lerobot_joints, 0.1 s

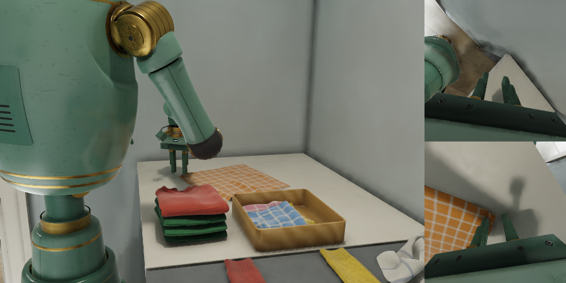R joints 27 18 -46 103 76 -131 90, 382 -113 824, 1 -1 -100, -12 99 -1, 30. L joints 3 -1 -31 126 38 -135 -32, 360 93 894, 35 -2 -94, 89 -30 34, 30. Torso joints 381. Base. Camera -659 -782 1222, 86 45 -24, 46 -89 1
{"right_j1.pos": 26.8, "right_j2.pos": 18.3, "right_j3.pos": -46.0, "right_j4.pos": 103.0, "right_j5.pos": 75.6, "right_j6.pos": -130.8, "right_j7.pos": 89.8, "right_grip.pos": 27, "left_j1.pos": 3.2, "left_j2.pos": -0.9, "left_j3.pos": -30.8, "left_j4.pos": 126.1, "left_j5.pos": 38.4, "left_j6.pos": -134.7, "left_j7.pos": -32.0, "left_grip.pos": 28, "t1.pos": 380.7, "forward.pos": 0.0, "left.pos": 0.0, "turn_left.pos": 0.0}

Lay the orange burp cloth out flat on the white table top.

{"right_j1.pos": 26.9, "right_j2.pos": 17.3, "right_j3.pos": -46.7, "right_j4.pos": 102.6, "right_j5.pos": 75.2, "right_j6.pos": -131.0, "right_j7.pos": 90.6, "right_grip.pos": 27, "left_j1.pos": 3.2, "left_j2.pos": -0.9, "left_j3.pos": -30.8, "left_j4.pos": 126.1, "left_j5.pos": 38.4, "left_j6.pos": -134.7, "left_j7.pos": -32.0, "left_grip.pos": 28, "t1.pos": 380.7, "forward.pos": 0.0, "left.pos": 0.0, "turn_left.pos": 0.0}
